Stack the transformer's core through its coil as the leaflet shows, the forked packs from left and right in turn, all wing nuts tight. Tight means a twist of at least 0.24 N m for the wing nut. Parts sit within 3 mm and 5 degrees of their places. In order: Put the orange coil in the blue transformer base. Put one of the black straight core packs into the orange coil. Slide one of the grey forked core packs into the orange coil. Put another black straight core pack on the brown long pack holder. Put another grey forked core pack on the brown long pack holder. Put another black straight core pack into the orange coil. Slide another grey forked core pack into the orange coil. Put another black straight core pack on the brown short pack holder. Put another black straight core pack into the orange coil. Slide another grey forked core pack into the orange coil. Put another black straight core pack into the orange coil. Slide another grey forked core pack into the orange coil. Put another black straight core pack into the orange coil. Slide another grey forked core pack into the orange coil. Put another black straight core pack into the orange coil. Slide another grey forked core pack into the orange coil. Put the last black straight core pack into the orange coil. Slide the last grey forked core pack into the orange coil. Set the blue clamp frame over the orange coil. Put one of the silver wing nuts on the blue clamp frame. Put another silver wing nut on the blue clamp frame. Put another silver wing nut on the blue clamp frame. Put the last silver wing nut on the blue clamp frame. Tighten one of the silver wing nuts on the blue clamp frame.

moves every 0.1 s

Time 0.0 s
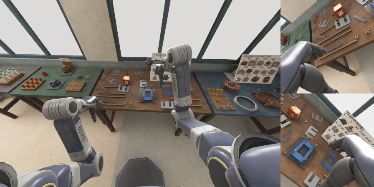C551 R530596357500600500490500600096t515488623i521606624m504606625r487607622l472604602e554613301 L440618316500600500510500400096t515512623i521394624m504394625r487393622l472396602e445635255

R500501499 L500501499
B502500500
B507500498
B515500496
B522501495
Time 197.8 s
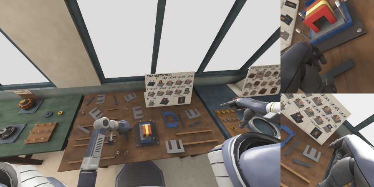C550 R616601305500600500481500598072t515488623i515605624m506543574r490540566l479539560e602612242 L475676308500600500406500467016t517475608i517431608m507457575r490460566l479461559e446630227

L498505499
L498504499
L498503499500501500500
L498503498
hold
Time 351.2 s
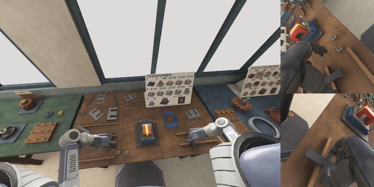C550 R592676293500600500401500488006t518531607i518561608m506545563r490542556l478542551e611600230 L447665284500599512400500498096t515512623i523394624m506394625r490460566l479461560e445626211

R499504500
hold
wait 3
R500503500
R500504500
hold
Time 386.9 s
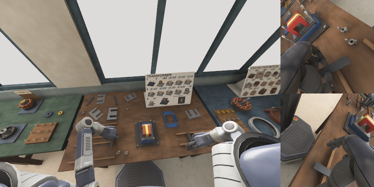C550 R593668283501600498401500487096t515488623i524605624m507606626r490540566l479539559e608598220 L453673296501600500400501499005t518468607i518440608m506455563r490457556l478458551e450630229

L482502495500488500500
L485504495500491501500
L492507497500495501500
L497511498500498500500
hold
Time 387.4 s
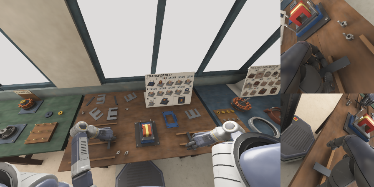C550 R593667283501600498401500487096t515488623i524605624m507606626r490540566l479539559e608598220 L448675295500600500401500487005t518468607i518440608m507455563r490457556l478458551e450630226

hold
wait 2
L500503499
L500504499
L500504499
Lt501494495i501505498
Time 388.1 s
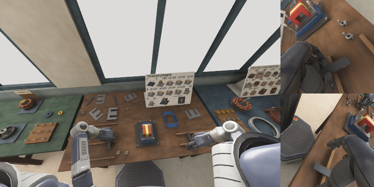C550 R593667283501600498401500487096t515488623i524605624m507606626r490540566l479539559e608598220 L448676295500600500401500487005t518468607i518440608m507455563r490457556l478458551e450630226

hold
hold
hold
hold
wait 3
L499503500
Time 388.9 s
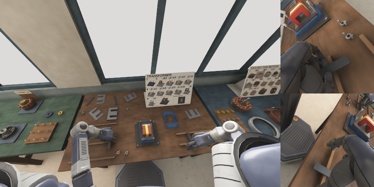C550 R593667283501600498401500487096t515488623i524605624m507606626r490540566l479539559e608598220 L448676295500600500401500487005t518467606i518439608m507455563r490457556l478458551e450630226

L499504500
L499505499
L499507499
L499508499
L499507499
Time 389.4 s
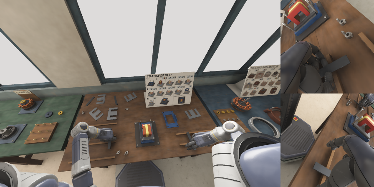C550 R593667283501600498401500487096t515488623i524605624m507606626r490540566l479539559e608598220 L448677295500600500401500487005t518467606i518439608m507455563r490457556l478458551e450630226

L499506499
R499501499 L499501499
Lt501496498
hold
R500502499
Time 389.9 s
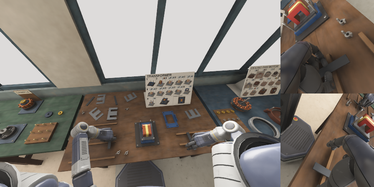C550 R593667283501600498401500487096t515488623i524605624m507606626r490540566l479539559e608598219 L448677295500600500401500487005t518467606i518439609m507455563r490457556l478458551e450630226

L500502499
hold
hold
Lt500496498i501505498
Lt500499499i500502499
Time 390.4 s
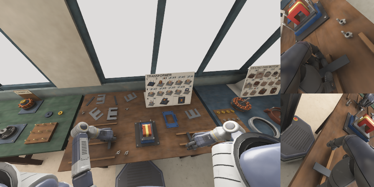C550 R593667283501600498401500487096t515488623i524605624m507606626r490540566l479539559e608598219 L448677295500600500401500487005t518468606i518439609m507455563r490457556l478458551e450630226

Lt500501500i500499500
Lt500502500i500498500
Lt500504501i500496500
Lt500505500i500495500
Lt499506501i499493499m500501505r500500503l501502503
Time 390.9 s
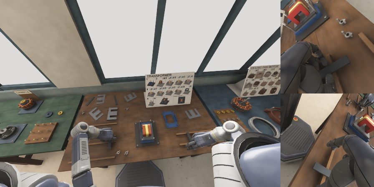C550 R593667283501600498401500487096t515488623i524605624m507606626r490540566l479539559e608598219 L448677295500600500401500487013t518473607i518434609m507455563r490457556l478458551e450630226

Lt499504500m500502507r500501504l501503505
Lm500501509r500502507l500501503
Lm500500506r500501504l500501505
Lm500499504r500499503
Li500501500r500500502l501501504
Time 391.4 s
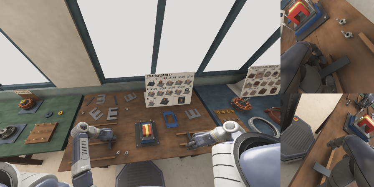C550 R593667283501600498401500487096t515488623i524605624m507606626r490540566l479539559e608598219 L448677295500600500401500487017t517476607i517430608m506457573r490458563l478461558e450630226

Lm500500502
Lr500500502
Lr500500502
Lr500501501
Lr500501501
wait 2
L499502499
L499496499
L500490498
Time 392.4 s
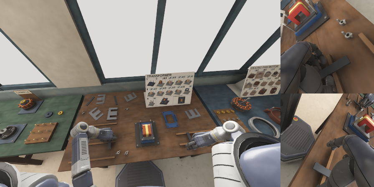C550 R593667283501600498401500487096t515488623i524605624m507606626r490540566l479539559e608598219 L448676295500600500401500487017t517476607i517431608m506457574r490460566l479461559e450630226

L501489491
L501490483500501500500
L501491478
L501490478500502500500
L501493483
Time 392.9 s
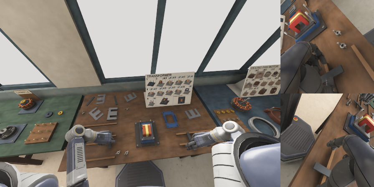C550 R593667283501600498401500487096t515488623i524605624m507606626r490540566l479539559e608598219 L448669286500600500401500489017t517476607i517431608m506457574r490460566l479461559e450629218

L501497490
L500501495
hold
hold
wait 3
Li500499501
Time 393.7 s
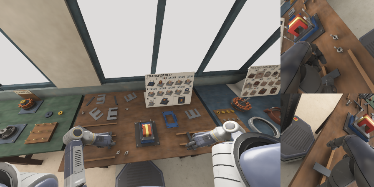C550 R593667283501600498401500487096t515488623i524605624m507606626r490540566l479539559e608598219 L449667284500600500401500489017t517476607i517431608m506457574r490460566l479461559e450628216

Lt500503506i498494508
Lt501514515i498482516
Lt499527517i498471515
Lt498531510i500472507
Lt499521502
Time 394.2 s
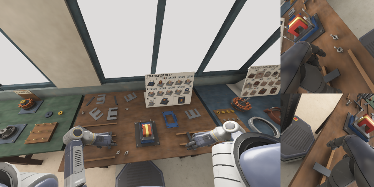C550 R593667283501600498401500487096t515488623i524605624m507606626r490540566l479539559e608598219 L449668284500600500401500489063t516505625i515397625m506457574r490460566l479461559e450628216

Lt499510498
Lt499505499
Li500498499
hold
hold
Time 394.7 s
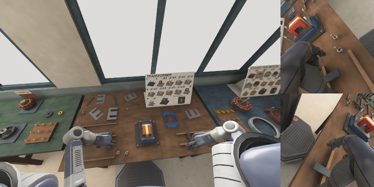C550 R593667283501600498401500487096t515488623i524605624m507606626r490540566l479539559e608598219 L449667284500600500401500489070t515513623i515399625m506457574r490460566l479461559e450628216

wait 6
L500504499t500488501i500506500
L499506499t500483501i500511500
L499507499t500484501
L499508499t500486500i500511499
L500509498501501500500t500487500i500513500
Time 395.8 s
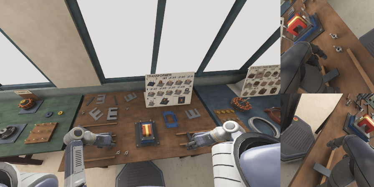C550 R593667283501600498401500487096t515488623i524605624m507606626r490540566l479539559e608598219 L449669284500600500401500489045t515494624i515411625m506457574r490460566l479461559e450628216

L500508498t500488500i500513500
L499508499t500489500i500513500
L499508499t500491500i500510500
L499508500t500493500i500504500
L500508500t500499500i500503500
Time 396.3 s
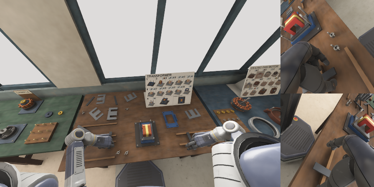C550 R593667283501600498401500487096t515488623i524605624m507606626r490540566l479539559e608598219 L449672283500600501401500490020t515478624i515429625m507457574r490460566l479461559e450628215

L500508500i500499500
L499508499t500498499i500505499m500500499r500500499
L499507499t499500500i499500500m499500500r499500500
L499506499t500496500i500504500m500500499r500500499
Lt501492499i501507499m500500497r500500497l500500498
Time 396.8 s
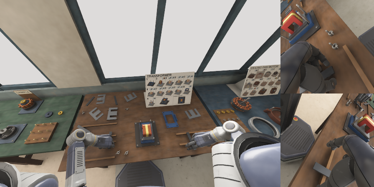C550 R593667283501600498401500487096t515488623i524605624m507606626r490540566l479539559e608598219 L449675284500600501401500490018t515477624i515430625m506457574r490460566l479461559e450628215

Lt501500500i500501500m500500501r500500501l500500501
Lt500502500i500497500r500500501l500500501
Lt499504501i499495501r500500502
hold
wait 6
L499503500
